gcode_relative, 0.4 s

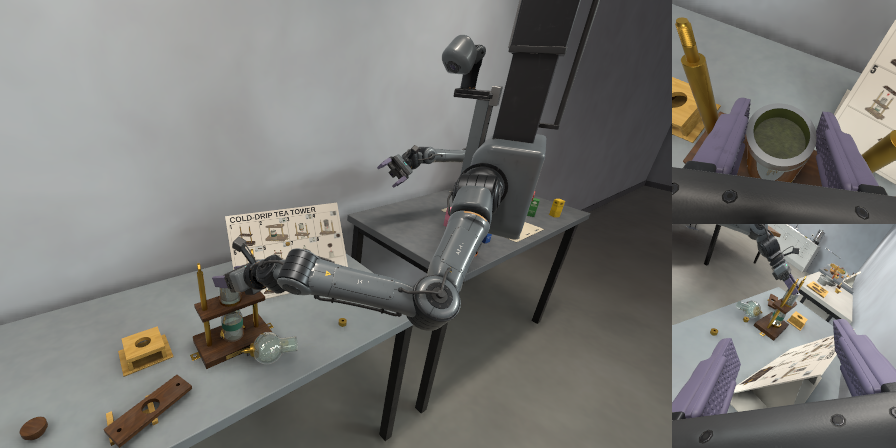R 397 -59 374, 8 99 -9, 76 0 65, 81. L 559 629 227, 89 -13 -44, -15 -99 0, 57. Base. Camera -48 1167 757, 43 -80 -42, -87 -50 5

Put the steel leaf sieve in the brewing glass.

T2 G91 G1 X0.0 Y0.0 Z0.0 A0.0 B-0.2 C0.0 S71.8
